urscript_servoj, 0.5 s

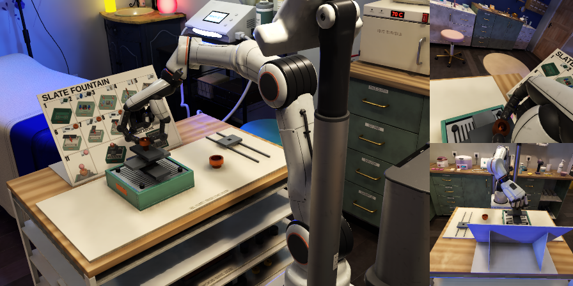R joints 9 13 86 15 84 -81, 625 70 150, -16 18 -97, 74 68 1, 14, tips 24 41 154, 25 89 157, 9 64 88, -14 61 79, -31 60 72. Torso joints 350. Base. Camera -447 727 740, 68 -59 -43, -67 -74 -5
servoj([0.1568, 0.2188, 1.4939, 0.2630, 1.4609, -1.4115])
rq_move(229)
set_thumb([0.024, 0.041, 0.154])
set_index([0.025, 0.089, 0.157])
set_middle([0.009, 0.064, 0.088])
set_ring([-0.014, 0.061, 0.079])
set_little([-0.031, 0.060, 0.072])
set_torso([0.350])
set_base([0.000, 0.000, 0.0000])

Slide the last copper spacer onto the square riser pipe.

servoj([0.1552, 0.2167, 1.5449, 0.2957, 1.4043, -1.4277])
rq_move(255)
set_thumb([0.024, 0.047, 0.153])
set_index([0.026, 0.084, 0.155])
set_middle([0.009, 0.064, 0.089])
set_ring([-0.014, 0.062, 0.079])
set_little([-0.030, 0.060, 0.072])
set_base([0.000, 0.000, -0.0001])
